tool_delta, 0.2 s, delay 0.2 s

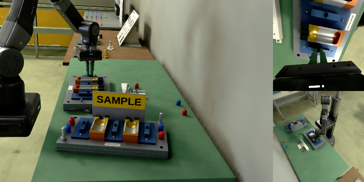R -206 483 1406, 0 100 0, -92 0 -38, 9. Base. Camera 1412, 2 37 93, 100 -6 0

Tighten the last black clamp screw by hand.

R500500501500500586515 B500500500
